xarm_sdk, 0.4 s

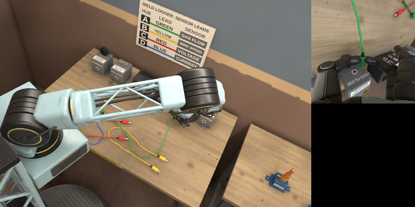R 700 -138 74, -4 54 -84, -25 81 54, 9, tips 0 -18 156, 30 95 176, 0 14 160, -30 95 176. Base. Camera -102 -538 1227, 53 35 -77, 67 -73 13
arm.set_servo_cartesian([700.4, -137.8, 73.5, 147.4, 5.6, -166.7])
arm.set_gripper_position(50)
arm.move_thumb(0.0, -18.4, 156.5)
arm.move_index(30.3, 94.7, 175.9)
arm.move_middle(0.0, 13.8, 159.6)
arm.move_ring(-30.3, 94.7, 176.0)
base.move(0.0, 0.0, 0.0)

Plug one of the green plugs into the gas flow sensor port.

arm.set_servo_cartesian([722.8, -148.0, 40.8, 146.2, 5.6, -170.4])
arm.set_gripper_position(0)
arm.move_thumb(0.0, -2.1, 146.8)
arm.move_index(30.3, 94.8, 175.9)
arm.move_middle(0.0, -14.0, 141.0)
arm.move_ring(-30.3, 94.8, 175.9)
base.move(0.1, 0.0, 0.0)
